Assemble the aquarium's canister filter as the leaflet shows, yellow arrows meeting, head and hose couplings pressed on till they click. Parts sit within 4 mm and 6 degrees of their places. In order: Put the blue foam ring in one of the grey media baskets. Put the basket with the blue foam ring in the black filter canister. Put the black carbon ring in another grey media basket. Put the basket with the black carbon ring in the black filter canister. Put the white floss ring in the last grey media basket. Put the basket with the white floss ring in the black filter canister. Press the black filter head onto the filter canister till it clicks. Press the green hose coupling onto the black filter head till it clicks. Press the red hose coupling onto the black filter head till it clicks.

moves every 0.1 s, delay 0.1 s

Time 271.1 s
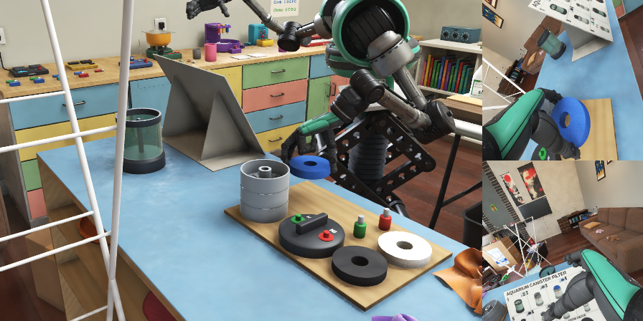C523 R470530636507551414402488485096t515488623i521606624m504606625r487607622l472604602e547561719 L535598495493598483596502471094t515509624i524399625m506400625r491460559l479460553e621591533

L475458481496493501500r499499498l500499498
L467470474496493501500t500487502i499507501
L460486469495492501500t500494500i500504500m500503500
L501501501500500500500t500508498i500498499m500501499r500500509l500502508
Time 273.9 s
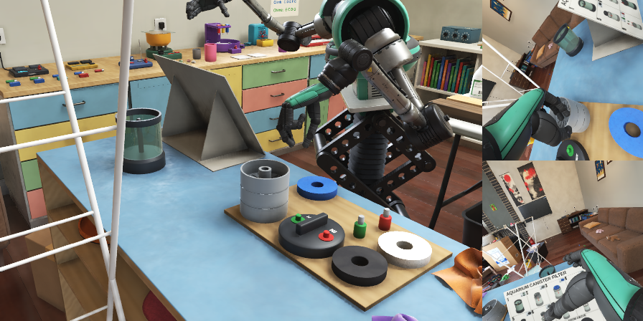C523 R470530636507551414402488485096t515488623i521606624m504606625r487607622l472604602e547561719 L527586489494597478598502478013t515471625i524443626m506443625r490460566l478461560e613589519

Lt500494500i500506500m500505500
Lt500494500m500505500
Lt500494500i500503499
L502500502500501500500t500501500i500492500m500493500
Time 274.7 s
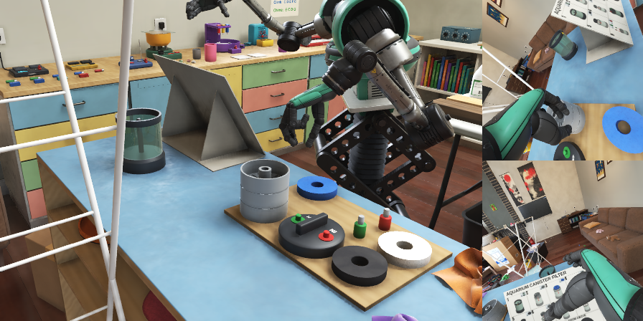C523 R470530636507551414402488485096t515488623i521606624m504606625r487607622l472604602e547561719 L531588493492598481595501469028t515476625i524434626m506431626r490460566l478461560e616589523

L514512512501509499500t500518500i500481499m500481500
L513514511502509499500t500518500i500479500m500482500
L512516510503509499500t500518500i500480500m500482500
L511517509502509499500t500515499i500482499m500483499
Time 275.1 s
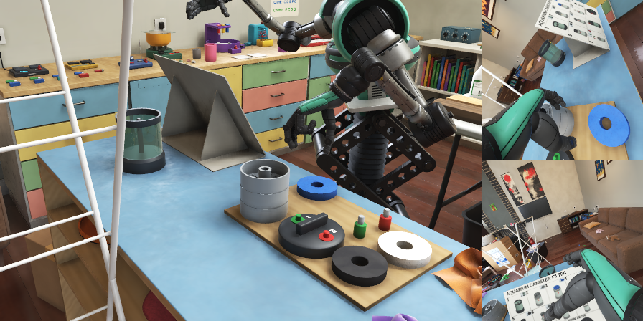C523 R470530636507551414402488485096t515488623i521606624m504606625r487607622l472604602e547561719 L536593497491598483591501459070t515496625i524411626m507410626r490460566l478461560e619590529

L510518509502509499500t500513498i500488499m500486500e515493510
L509518508502509499500t500508498i500493498e519488506
L509519507502509499500e514491506
L508520506502508500500e508496508
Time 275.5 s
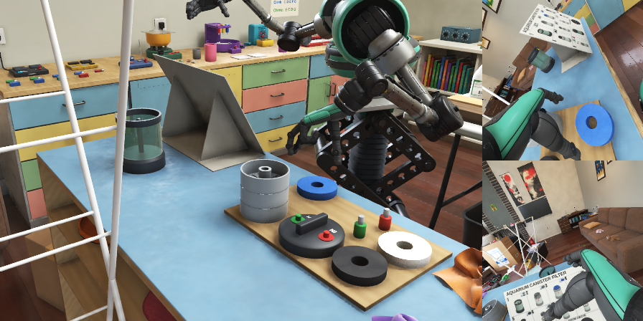C523 R470530636507551414402488485096t515488623i521606624m504606625r487607622l472604602e547560719 L540601501490599487584501446096t515512623i523398625m507394626r490460566l478461560e626587534

L507521505502508499500e504499507
L505521505501509499500
L504521504501509499500
L503522502502509499500
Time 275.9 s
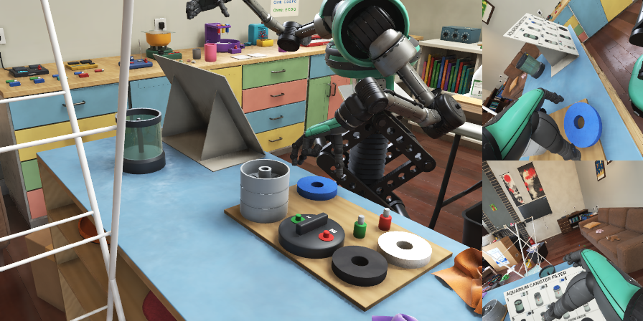C523 R470530636507551414402488485096t515488623i521606624m504606625r487607622l472604602e547561719 L543610503490599490577502436096t515512623i523399626m507394626r490460566l478461560e628586536

L502521501502508499500
L501520501501506500500e505494495
L500518501e509490495
L501515500500501500500e506493497
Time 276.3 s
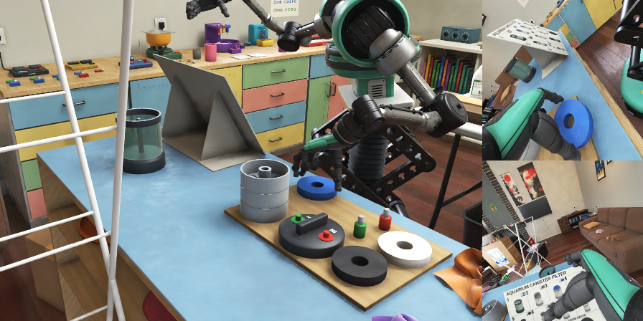C523 R470530636507551414402488485096t515488623i521606624m504606625r487607622l472604602e547561719 L543619504490599493571502430096t515512623i523398626m507394626r490460566l478461560e629584534

L501508500
Li500496498
hold
Li501496498
Li501495498
hold
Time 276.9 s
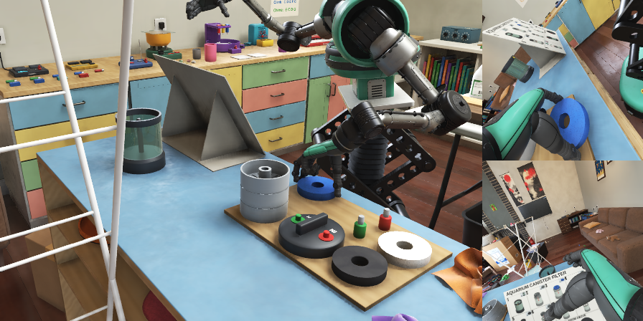C523 R470530636507551414402488485096t515488623i521606624m504606625r487607622l472604602e547561719 L543621504490599493571502429096t515512623i524395624m507394626r490460566l478461560e630584534

hold
Li500496498
hold
hold
hold
Li501495498
hold
Li500498499
Li499500500
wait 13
L499499499t500491502i501504501m500503500
Lt500490502i501506501m500505500
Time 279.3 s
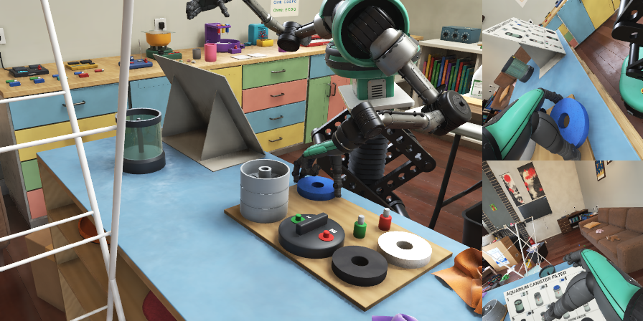C523 R470530636507551414402488485096t515488623i521606624m504606625r487607622l472604602e547561719 L543621504490599493571502429096t515512623i523395625m507394626r490460566l478461560e630584534

L500499499t500496501i501501500
Li500499500m500504500
Lm500504499
hold
